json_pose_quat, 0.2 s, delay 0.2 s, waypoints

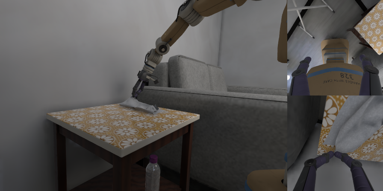R 356 -756 554, 42 -11 -90, 46 88 11, 0, tips 0 -11 145, 0 5 145. L 284 -10 919, 0 0 -100, 0 -100 0, 126, tips 0 75 146, 0 -74 147. Camera 386 98 650, -9 -99 -11, -100 9 3
{"right": {"position": [0.356, -0.756, 0.554], "rotation": [0.224, 0.245, 0.943, 0.003], "gripper": 0.000, "thumb": [0.000, -0.011, 0.145], "index": [0.000, 0.005, 0.145]}, "left": {"position": [0.284, -0.010, 0.919], "rotation": [0.000, -1.000, 0.000, 0.002], "gripper": 0.126, "thumb": [0.000, 0.075, 0.146], "index": [0.000, -0.074, 0.147]}}

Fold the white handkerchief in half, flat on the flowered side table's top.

{"right": {"position": [0.353, -0.757, 0.540], "rotation": [0.250, 0.310, 0.917, -0.011], "thumb": [0.000, -0.009, 0.145], "index": [0.000, 0.003, 0.144]}, "left": {"rotation": [0.000, -1.000, 0.000, 0.000]}}
